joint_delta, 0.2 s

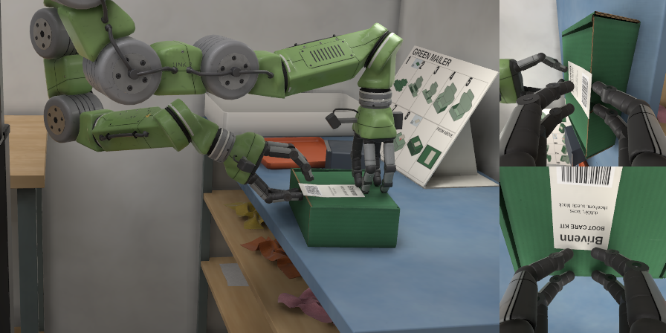R joints -19 27 50 24 41 -121 -31, 617 -16 90, 5 1 -100, -2 100 1, 23, tips 18 -20 146, 18 19 146, -18 20 146, -18 -20 147. L joints -49 -26 25 105 -31 -70 74, 480 -13 89, 91 -4 -41, -41 2 -91, 24, tips 19 20 147, 18 -20 147, -18 -20 147, -18 24 148. Torso joints 734. Base. Camera 162 -1470 531, 15 95 -27, 99 -14 5

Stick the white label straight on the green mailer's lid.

R499491491506489514497507t502500500i500506503m500500500r500500500 L504501505504506499489500t500499500i500500500m500500500r500495499 B500500500
